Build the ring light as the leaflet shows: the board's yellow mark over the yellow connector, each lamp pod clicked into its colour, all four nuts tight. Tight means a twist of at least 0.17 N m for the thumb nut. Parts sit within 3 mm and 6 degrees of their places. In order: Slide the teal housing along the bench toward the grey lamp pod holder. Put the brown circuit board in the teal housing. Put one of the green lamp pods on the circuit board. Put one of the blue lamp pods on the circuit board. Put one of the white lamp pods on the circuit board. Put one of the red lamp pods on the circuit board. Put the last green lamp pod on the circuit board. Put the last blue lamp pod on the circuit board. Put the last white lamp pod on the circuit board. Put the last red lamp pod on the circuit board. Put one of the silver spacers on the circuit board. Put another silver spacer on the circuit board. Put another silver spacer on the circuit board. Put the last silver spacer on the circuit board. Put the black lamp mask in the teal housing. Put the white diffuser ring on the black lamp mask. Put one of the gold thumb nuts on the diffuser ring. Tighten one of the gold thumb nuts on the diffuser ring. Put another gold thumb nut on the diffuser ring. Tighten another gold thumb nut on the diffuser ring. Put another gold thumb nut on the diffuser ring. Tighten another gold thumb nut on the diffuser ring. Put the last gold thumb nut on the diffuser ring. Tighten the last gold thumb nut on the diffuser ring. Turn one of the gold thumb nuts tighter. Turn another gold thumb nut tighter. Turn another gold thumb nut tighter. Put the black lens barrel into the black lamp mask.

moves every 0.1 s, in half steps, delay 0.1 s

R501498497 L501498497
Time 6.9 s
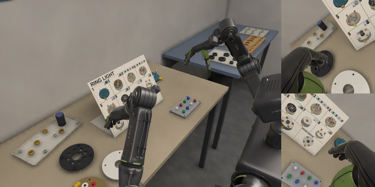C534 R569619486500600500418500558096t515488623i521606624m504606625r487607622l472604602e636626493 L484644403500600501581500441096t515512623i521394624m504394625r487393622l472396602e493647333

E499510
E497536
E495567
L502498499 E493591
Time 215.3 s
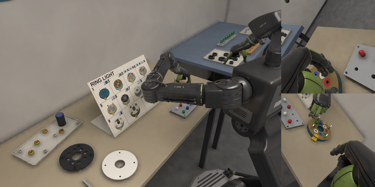C534 R641645542499600499402499522072t515488623i515605624m507544575r490540566l479539560e738617531 L564673523501600502404501473029t515475625i524431626m506431626r490460566l479461559e513632452

L534496422497514501500
L534498422496512500500
L528500427497510498500
L522506440498510499500
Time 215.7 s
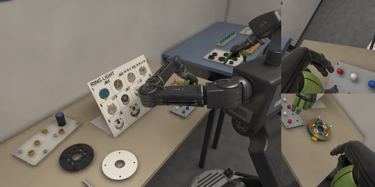C534 R641645542499600499402499522072t515488623i515605624m507544575r490540566l479539560e738616531 L571673506500600500402500482029t515475625i524431626m506431626r490460566l479461559e509632442

L513518461
L506528480
L503528492e500506496
L499520497
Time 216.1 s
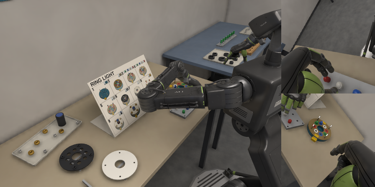C534 R641645542499600499402499522072t515488623i515605624m507544575r490540566l479539560e738616531 L573678499500600500401500485029t515475625i524431626m506431626r490460566l479461559e509634437

L498510499500502500500
hold
L501498498500500500500
hold
hold
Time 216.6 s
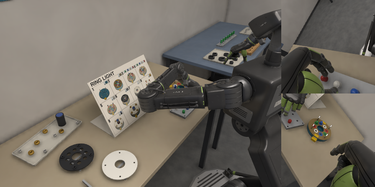C534 R641645542499600499402499522072t515488623i515605624m507544575r490540566l479539560e738616531 L573680499500600500401500486029t515475625i524431626m506431626r490460566l479461559e509635437

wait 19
L499506497
L498516499
L497524501
L497526501
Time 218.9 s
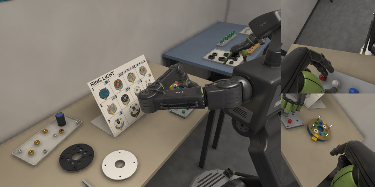C534 R641645542499600499402499522072t515488623i515605624m507544575r490540566l479539560e738616531 L573682499501600499401500486029t515475625i524431626m506431626r490460566l479461559e509635437

L497522498
L499516494
hold
hold
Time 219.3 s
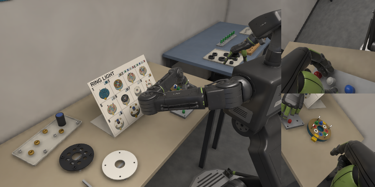C534 R641645542499600499402499522072t515488623i515605624m507544575r490540566l479539560e738616531 L573687499501600499401500486029t515475625i524431626m506431626r490460566l479461559e509638436

hold
Lt500494500i500506500m501506500
hold
Lt500494500i500506500m500506500
Lt500495500i500506500m500506500
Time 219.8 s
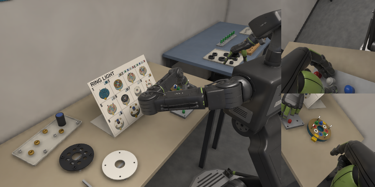C534 R641645542499600499402499522072t515488623i515605624m507544575r490540566l479539560e738616531 L573687499500600500401500486019t515470625i524437626m507436626r490460566l479461559e509638436

Lt500495500i500506500m500506500
Lt500495500i500506500m500506500
Lt500499499i499507499m500501499
Li499507499
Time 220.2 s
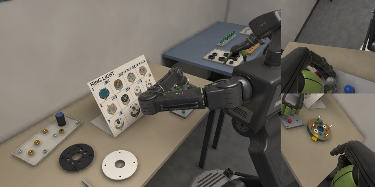C534 R641645542499600499402499522072t515488623i515605624m507544575r490540566l479539560e738616531 L573687499500600500401500486010t515467625i524443626m507441627r490460566l479461559e509638436

Lt500493498i499502499m500505498
Lt501488497i499501499m499507498r500500499l500499499
Li499503498r500500497l501500497
Li499505498l501499497
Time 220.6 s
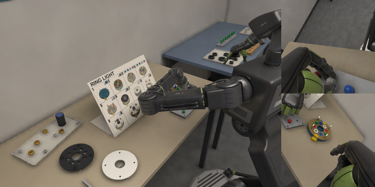C534 R641645542499600499402499522072t515488623i515605624m507544575r490540566l479539560e738616531 L573687499500600500401500486008t515466625i524445625m506442626r490460565l479461559e509638436

Lm500507497r500500497
Lr500500497l500500498
Lt500489497l500500498
Lr500500497l500500498
Ll500499498
Lr500499497l500499498
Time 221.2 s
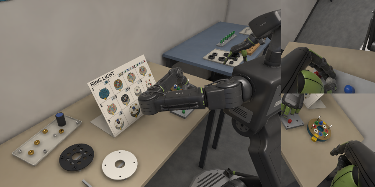C534 R641645542499600499402499522072t515488623i515605624m507544575r490540566l479539560e738616531 L573687499500600500401500486008t515466625i524446625m506442626r490460560l479460554e509638436

Lt500488497m500508497l500499498
hold
L499494497r499499499l500499499
L499486497t500487496m499508496r499499499l500499499
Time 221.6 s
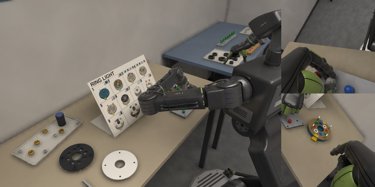C534 R641645542499600499402499522072t515488623i515605624m507544575r490540566l479539560e738616531 L573687499500600500401500486008t515466625i524446625m507442626r490459557l479459552e509638436

L498480499
L498478499m499509496r500499499
L498474499
L501470498i499505498r500499499
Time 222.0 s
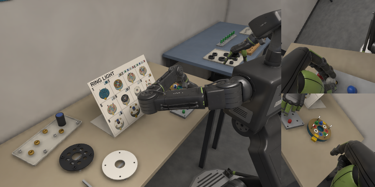C534 R641645542499600499402499522072t515488623i515605624m507544575r490540566l479539560e738616531 L573683499500600500401500486007t515466625i524446625m506442626r490458556l478458551e509636436

L500458500
L497448508
L489458531500496500500e502478527
L483476556500492500500
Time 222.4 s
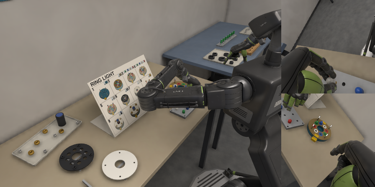C534 R641645542499600499402499522072t515488623i515605624m507544575r490540566l479539560e738616531 L572673501501600500401500486007t515466625i524446625m506442626r490457556l478458551e508633438

L480488572500492500500
L477494580500490500500
L474498581500490500500
L474500581502490501500e522494555
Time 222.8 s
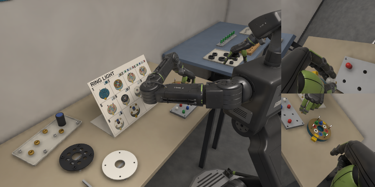C534 R641645542499600499402499522072t515488623i515605624m507544575r490540566l479539560e738617531 L567671518501600499402501479007t515466625i524446625m506442626r490457556l478458551e511632448

L475500579502490501500
L476500577502492501500
L476498577502492501500
L476496577502490501500
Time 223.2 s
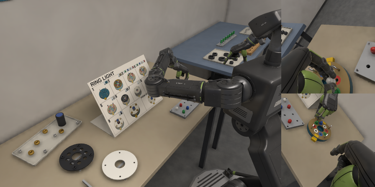C534 R641645542499600499402499522072t515488623i515605624m507544575r490540566l479539560e738616531 L562672536501600499404501472007t515466625i524446625m506442626r490457556l478458551e517631460

L479498570502490501500t500486496i499503499m499509496
L481502559502492501500
L484512540e525494531
L489520521502498501500
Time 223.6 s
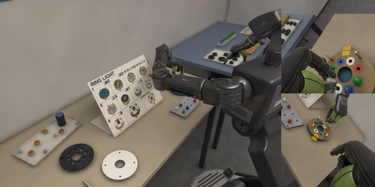C534 R641645543499600499402499522072t515488623i515605624m507544575r490540566l479539560e738616531 L558672551501600499406501466007t515465625i524445625m505442626r490457556l478458551e525630472

L496526507
L498530499
L499526497t500487496i499504499m500510495
L502520497
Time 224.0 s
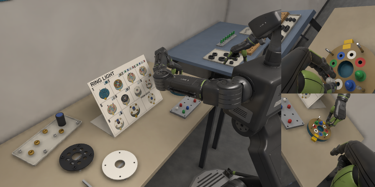C534 R641645542499600499402499522072t515488623i515605624m507544575r490540566l479539560e738617531 L557679553500600499406500466007t515465625i524445625m505442626r490457556l478458551e527631474

L502510497
hold
hold
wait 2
L498498499
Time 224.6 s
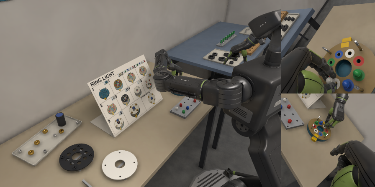C534 R641645542499600499402499522072t515488623i515605624m507544575r490540566l479539560e738617531 L557681553500600499406500466007t515465625i524446625m506442626r490457556l478458551e527633474

hold
L498498499503500499500t499487495
L497498498
L497500498501500498500
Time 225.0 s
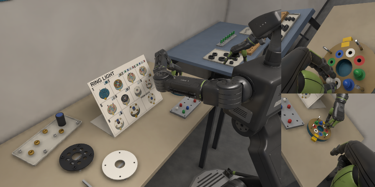C534 R641645542499600499402499522072t515488623i515605624m507544575r490540566l479539560e738617531 L557681553501600500406501466007t515465625i524446625m506442626r490457556l478458551e527633474

L498500499501500498500
hold
L499498497
hold
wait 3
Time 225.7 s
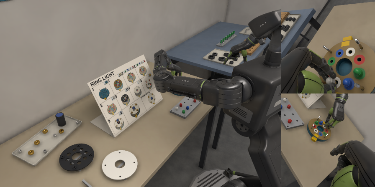C534 R641645542499600499402499522072t515488623i515605624m507544575r490540566l479539560e738617531 L557681553501600501406502466007t514466624i524446625m506442626r490457556l478458551e527634474

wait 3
L500498496
L502500494
L502502497
L502504497
L499504497
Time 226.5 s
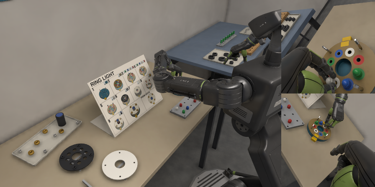C534 R641645542499600499402499522072t515488623i515605624m507544575r490540566l479539560e738617531 L557682553501600501406502466007t514466624i524446625m506442626r490457556l478458551e527634474

L498504496
L499504497
L499504497t498487496
L499504497
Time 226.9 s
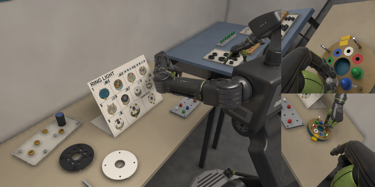C534 R641645542499600499402499522072t515488623i515605624m507544575r490540566l479539560e738617531 L557684553501600501406502466007t514466624i524446625m506442626r490457556l478458551e527635474

L499504497
L499504497
L499502497
L499502497
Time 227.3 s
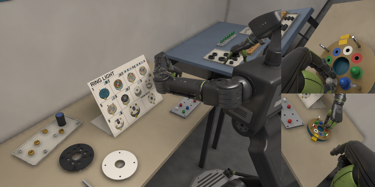C534 R641645542499600499402499522072t515488623i515605624m507544575r490540566l479539560e738617531 L557685553501600501406502466007t514466624i523446625m506442626r490457556l478458551e528635474

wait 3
Lt500492498i500501500m500506498
Lt500499500m500501500
Lt500502500i500498500m500498500
Lt500504500i500496500m500496500
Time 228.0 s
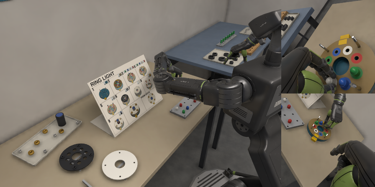C534 R641645542499600499402499522072t515488623i515605624m507544575r490540566l479539560e738617531 L557685553501600501406502466008t514467625i524446626m506441626r490457556l478458551e528636474

Lt500507499i501488500m500493499r500501501l500501501
Lt501509499i501484499m500489499r500501502
Lt501507500i500489500m500493500r500502506l501502505
Lt501502500i499496500m501497500r500501504l500501503
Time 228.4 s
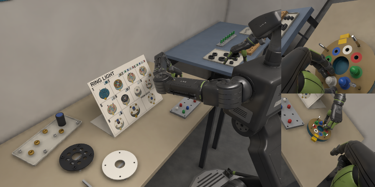C534 R641645542499600499402499522072t515488623i515605624m507544575r490540566l479539560e738617531 L557685553501600501406501466027t514475624i525433625m506432625r490458557l478459552e528636474

Ll501501506
Lr500500502
L499494497i500501500m500501500l501501504
L499486497r500500502l500500502
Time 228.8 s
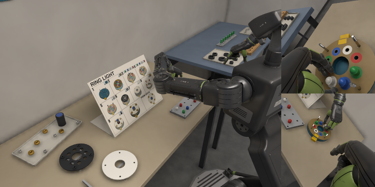C534 R641645542499600499402499522072t515488623i515605624m507544575r490540566l479539560e738617531 L557685553501600501406501466029t515475624i523431625m507431625r490459562l479461558e528636474

L499476497r500500502
L499462497r500500502
L500454496500498500500r500500502
L505456489500494500500e485476490
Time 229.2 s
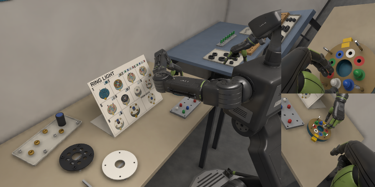C534 R641645542499600499402499522072t515488623i515605624m507544575r490540566l479539560e738617531 L557679553501600501406502465029t515475624i524432625m506432625r490459564l479461560e527634474

L511468479500490500500r500500501
L518482464500480500500
L520490454500472500500
L522494447500468500500
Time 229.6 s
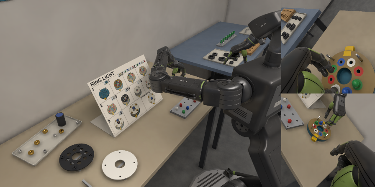C534 R641645542499600499402499522072t515488623i515605624m507544575r490540566l479539560e738617531 L560673548501600501411501455029t515475624i524432625m506432625r490459566l479461560e522630468

L526494445501468498500
L527496446499468497500
L527500446498468499500
L528500449498468499500e481484459
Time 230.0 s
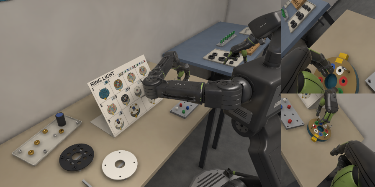C534 R641645542499600499402499522072t515488623i515605624m507544575r490540566l479539560e738617531 L566673535501600501427501432029t515475624i524432625m506432625r490459566l479461560e513629453

L528498449498468499500
L526498448500468500500
L527500446500468500500
L527496446499468497500
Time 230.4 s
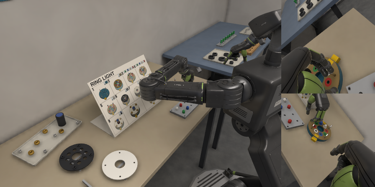C534 R641645542499600499402499522072t515488623i515605624m507544575r490540566l479539560e738616531 L572673526500600501443501418029t515475624i524432625m506432625r490459566l479461560e510627447

L527496446498468499500
L526498448498468499500
L526498452498470499500
L519502460498472499500
